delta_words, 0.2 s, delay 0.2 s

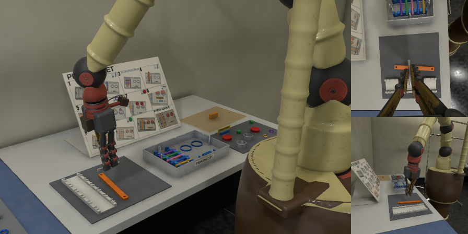R -186 524 950, 9 99 14, 66 5 -75, 7. Base. Camera 605, 1 37 93, 100 -2 0

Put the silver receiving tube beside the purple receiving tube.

R right 59 away 72 tipaway 3 tipleft 2 close 2 B500500500
